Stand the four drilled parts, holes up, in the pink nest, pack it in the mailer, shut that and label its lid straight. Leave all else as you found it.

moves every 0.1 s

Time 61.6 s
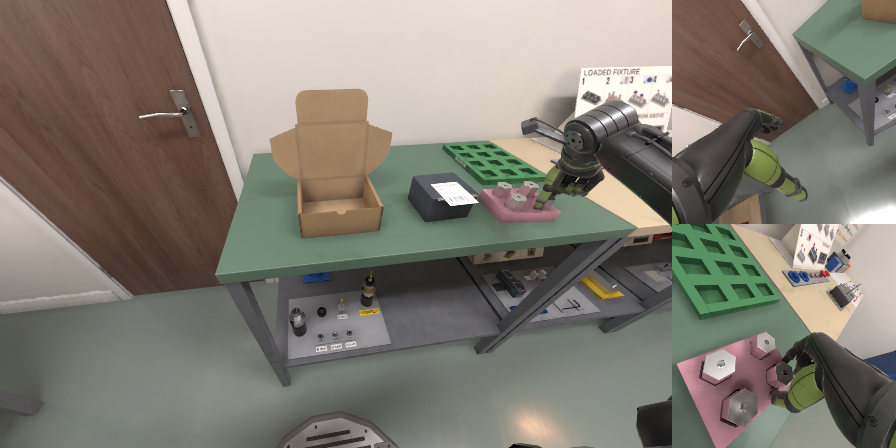C541 R629580365500600500585500553028t515517624i515577625m507544570r490542560l479539556e624552279 L386557278500600500514500401096t515512623i521394624m504394625r487393622l472396602e367567214 E492541

R499496500m500499505r500498504l500500503
R499490500r500498503l500500503
R497480502500498500500r500500502
R493471504500496500500r500500502
R483472510500492500500
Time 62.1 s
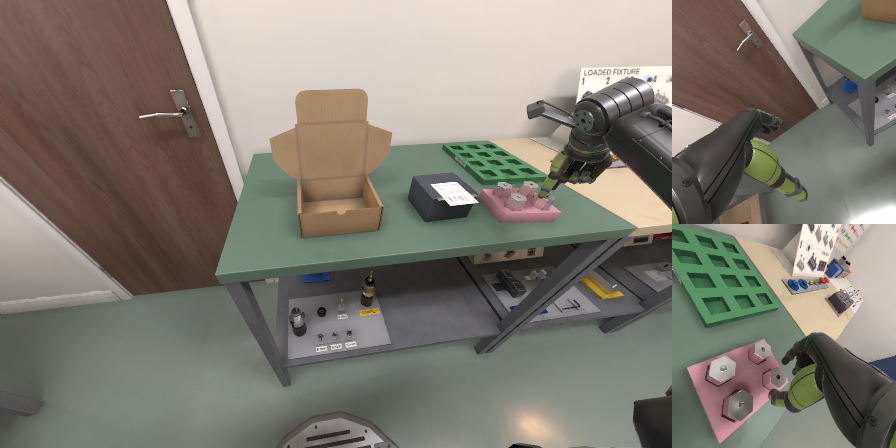C541 R626571366500600500582500557028t515517624i515576625m507543574r490541566l479539559e622551281 L386557278500600500514500401096t515512623i521394624m504394625r487393622l472396602e367567214 E492541

R474479516500487500500
R476488516500487500500
R483494511500491499500
R491497505500495500500
R497498502
